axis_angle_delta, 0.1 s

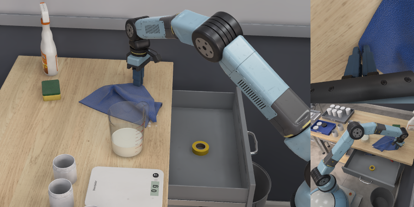R 762 -535 915, 2 5 -100, 42 91 5, 9. Camera 635 1134 1990, 3 -82 -57, -100 -5 2

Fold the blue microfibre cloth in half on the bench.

position: 0.2 0.5 -0.2; rotation: -0.47 0.69 -0.55 0.1; gripper: 0.4
